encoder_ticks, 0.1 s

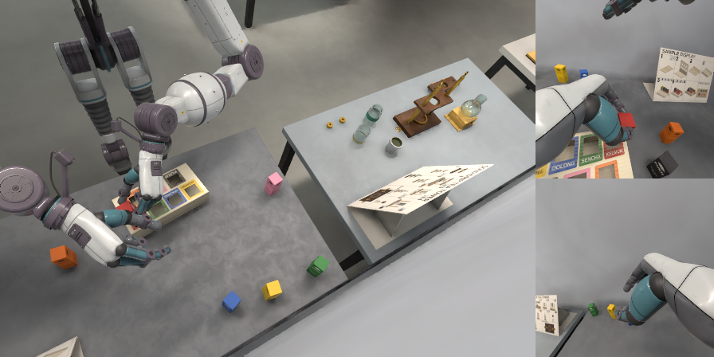R joints 109 54 -116 111 10 -17 140, 734 -82 358, 17 76 -62, 98 -7 19, 24, tips 22 27 153, 22 88 155, 8 55 93. L joints 35 28 -54 121 12 -62 87, 553 -120 168, 7 -67 -74, -99 -10 0, 17, tips 21 -31 153, 23 -82 155, 9 -56 79. Torso joints 550. Base. Camera 978 -81 1049, -34 35 -88, 49 86 15
3288,2667,729,3312,2158,1855,3635,24,22,27,153,22,88,155,8,55,93,2452,2362,1436,3430,2183,1341,3043,17,21,-31,153,23,-82,155,9,-56,79,550,0,0,2048

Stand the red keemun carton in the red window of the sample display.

3288,2667,729,3311,2158,1856,3636,24,22,27,153,23,87,155,8,55,93,2448,2362,1436,3429,2178,1343,3045,2,22,-41,151,25,-73,153,9,-55,80,550,0,0,2048
